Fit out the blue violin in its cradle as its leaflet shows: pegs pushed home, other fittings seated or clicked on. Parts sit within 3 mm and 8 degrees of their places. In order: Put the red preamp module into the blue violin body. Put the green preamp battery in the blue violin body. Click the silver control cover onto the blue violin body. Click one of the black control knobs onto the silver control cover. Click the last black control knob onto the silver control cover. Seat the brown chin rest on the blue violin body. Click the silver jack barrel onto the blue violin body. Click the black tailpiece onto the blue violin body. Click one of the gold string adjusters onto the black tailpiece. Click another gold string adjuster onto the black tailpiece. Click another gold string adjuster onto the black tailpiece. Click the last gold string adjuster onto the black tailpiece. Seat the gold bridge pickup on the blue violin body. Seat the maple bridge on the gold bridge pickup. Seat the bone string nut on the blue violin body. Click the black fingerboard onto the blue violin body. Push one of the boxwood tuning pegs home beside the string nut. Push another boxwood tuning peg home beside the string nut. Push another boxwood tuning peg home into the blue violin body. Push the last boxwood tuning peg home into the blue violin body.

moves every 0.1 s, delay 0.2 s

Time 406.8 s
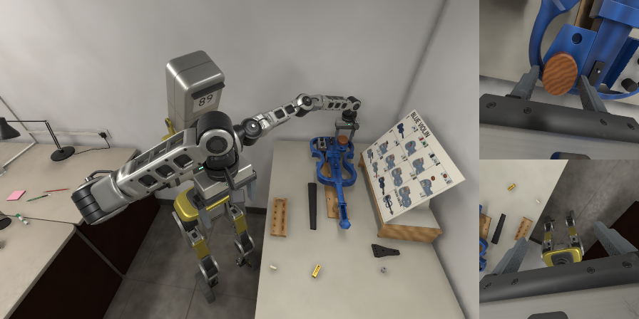C541 R485612334500600500417500444110e420590329 L625705512500600500401500516064e557634492

L496497452498494499500
L495499446497494499500
L494500444497494499500
L494500443497493499500
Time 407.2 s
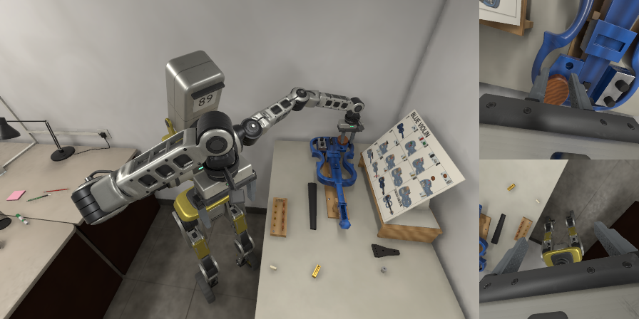C541 R485613334500600500417500444110e421590329 L624703495501600498400501509033e553629496

L495500443497493499500
L494500443497493499500
L494500443497493499500
L495500443497494500500
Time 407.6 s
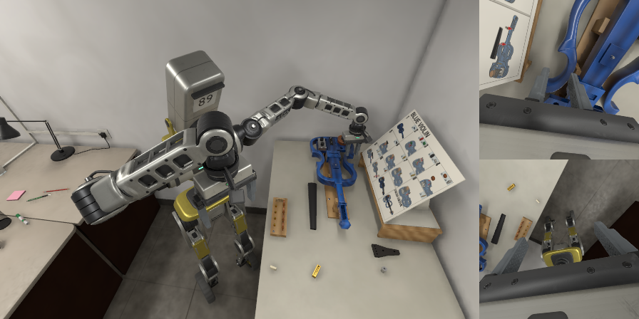C541 R485613334500600500417500444110e420590329 L622703469503600494400503499033e554629495

L495500443497494500500
L494499443497493499500
L494499444497493499500
L495500444497494500500
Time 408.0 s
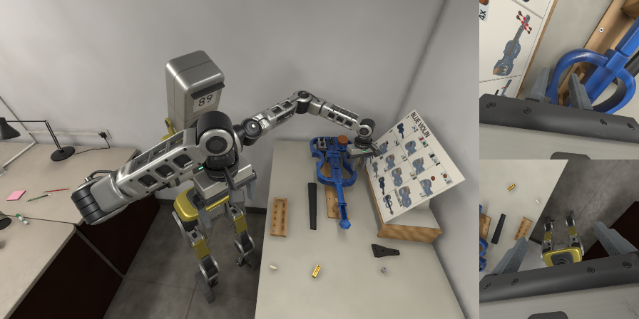C541 R485613334500600500417500444110e420590329 L620702444505599491401504489033e559635488

L495500443497494500500
L495499443497493500500
L494499443497493499500
L494499443497494499500
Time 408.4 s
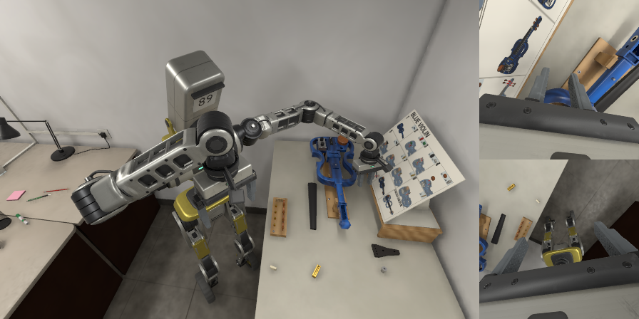C541 R485613334500600500417500444110e420590329 L618702419506599487402504479033e566643476

L495499444497494500500
L495500444497494500500
L494500443497494500500e504508457
L494499443496493499500e503504455
